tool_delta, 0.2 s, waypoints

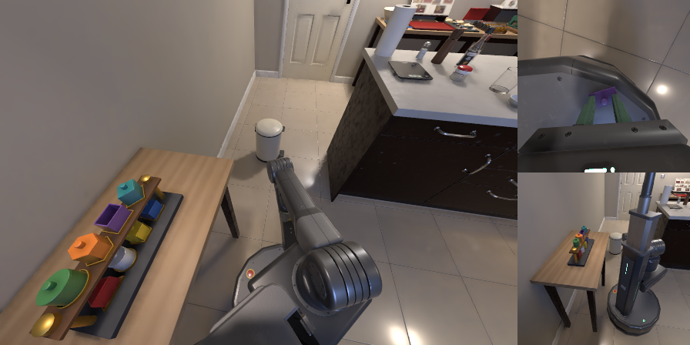R 212 1074 236, 0 100 0, 98 0 22, 30. Base. Head 54 52. Camera 1349, 0 79 61, 100 0 0

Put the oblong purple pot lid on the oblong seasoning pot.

R500500499500500500470 B500500500
